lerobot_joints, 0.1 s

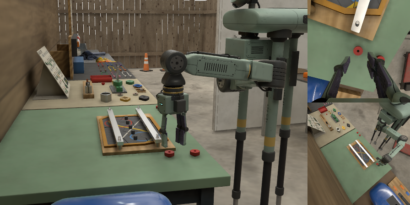R joints -93 101 82 88 -101 -98 -106, 597 409 61, -1 0 -100, -95 -32 0, 48. Torso joints 618. Base. Camera 864 1446 428, -19 -96 -22, -98 19 0
{"j1.pos": -92.6, "j2.pos": 101.1, "j3.pos": 82.3, "j4.pos": 87.9, "j5.pos": -100.8, "j6.pos": -98.3, "j7.pos": -105.5, "grip.pos": 40, "t1.pos": 618.5, "forward.pos": 0.0, "left.pos": 0.0, "turn_left.pos": 0.0}

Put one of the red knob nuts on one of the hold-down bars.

{"j1.pos": -92.7, "j2.pos": 99.9, "j3.pos": 83.2, "j4.pos": 90.4, "j5.pos": -100.0, "j6.pos": -96.5, "j7.pos": -107.6, "grip.pos": 40, "t1.pos": 617.7, "forward.pos": 0.1, "left.pos": 0.0, "turn_left.pos": 0.0}
